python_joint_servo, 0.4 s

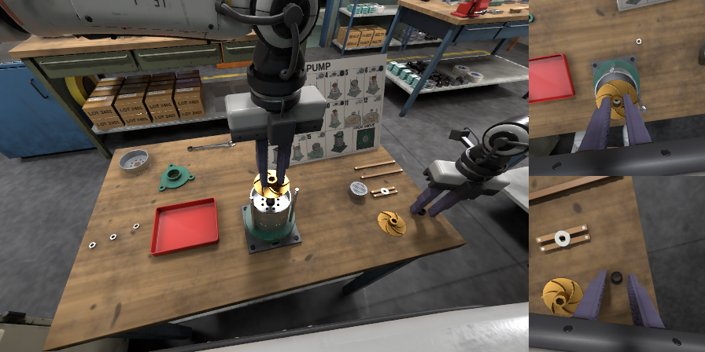R joints 102 86 -118 104 -93 74 -144, 371 -479 17, 0 0 -100, -30 -95 0, 35. L joints 114 4 -98 91 -66 83 -91, 388 -54 201, 0 0 -100, 9 -100 0, 21. Torso joints 338. Base. Head -7 50. Camera 146 -9 502, 63 -8 -77, -12 -99 0
right.servo_j([1.774, 1.499, -2.066, 1.812, -1.631, 1.283, -2.520])
right.gripper.move(0.035)
left.servo_j([1.985, 0.067, -1.719, 1.581, -1.159, 1.455, -1.596])
left.gripper.move(0.021)
torso.move(0.338)
base.move(0.000, 0.000, 0.000)
head.move(-0.122, 0.880)

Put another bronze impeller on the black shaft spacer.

left.servo_j([1.967, 0.068, -1.733, 1.595, -1.179, 1.435, -1.587])
left.gripper.move(0.019)
